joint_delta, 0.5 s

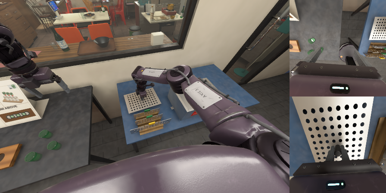R joints 80 4 -119 39 -62 15 37, 606 -112 44, 0 0 -100, -100 -9 0, 19. L joints 142 41 -145 93 -73 35 128, 514 330 362, 0 0 -100, 0 -100 0, 110. Torso joints 776. Base. Camera 129 -16 718, 58 -15 -80, -24 -97 0

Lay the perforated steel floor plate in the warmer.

R568551541603445480521481 L502502500502500499500500 B500500500
